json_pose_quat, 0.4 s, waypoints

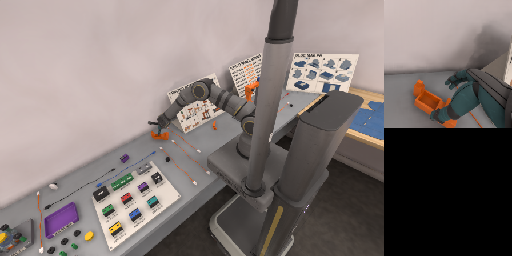R 637 193 65, 30 30 -91, 70 -71 0, 58, tips 13 4 105, 20 75 105, 5 75 106. Base. Camera -259 520 785, 66 -42 -62, -61 -78 -11
{"arm": {"position": [0.637, 0.193, 0.065], "rotation": [0.084, -0.903, -0.371, -0.201], "gripper": 0.058, "thumb": [0.013, 0.004, 0.105], "index": [0.020, 0.075, 0.105], "middle": [0.005, 0.075, 0.106]}, "base": [0.000, 0.000, 0.000]}

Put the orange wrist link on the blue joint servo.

{"arm": {"position": [0.645, 0.202, 0.019], "rotation": [0.085, -0.900, -0.379, -0.200], "gripper": 0.059, "index": [0.020, 0.074, 0.105]}}
